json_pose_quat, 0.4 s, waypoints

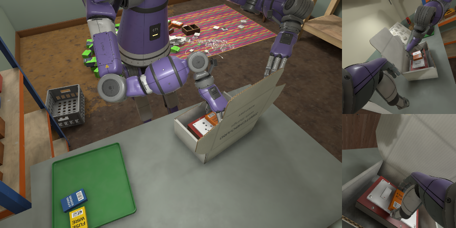R 459 5 73, 2 0 -100, 100 6 2, 54, tips 14 11 124, 21 79 125, 4 79 125, -13 79 121. L 466 237 191, 4 -8 -100, -50 86 -10, 70, tips 15 -4 124, 21 -90 125, 4 -89 125, -12 -89 121. Base. Camera 820 -409 677, -58 35 -74, 54 84 -3
{"right": {"position": [0.459, 0.005, 0.073], "rotation": [0.007, 0.685, 0.728, 0.005], "gripper": 0.054, "thumb": [0.014, 0.011, 0.124], "index": [0.021, 0.079, 0.125], "middle": [0.004, 0.079, 0.125], "ring": [-0.013, 0.079, 0.121]}, "left": {"position": [0.466, 0.237, 0.191], "rotation": [0.010, -0.261, 0.964, -0.047], "gripper": 0.070, "thumb": [0.015, -0.004, 0.124], "index": [0.021, -0.090, 0.125], "middle": [0.004, -0.089, 0.125], "ring": [-0.012, -0.089, 0.121]}, "base": [0.000, 0.000, 0.000]}

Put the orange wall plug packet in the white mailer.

{"right": {"position": [0.460, 0.004, 0.074], "rotation": [0.003, 0.682, 0.731, 0.007], "gripper": 0.040, "thumb": [0.015, 0.011, 0.124], "index": [0.021, 0.078, 0.125], "middle": [0.004, 0.078, 0.125], "ring": [-0.013, 0.078, 0.121]}, "left": {"position": [0.465, 0.237, 0.191], "rotation": [0.011, -0.258, 0.965, -0.047], "index": [0.021, -0.090, 0.126], "ring": [-0.012, -0.090, 0.121]}, "base": [-0.001, 0.000, 0.000]}
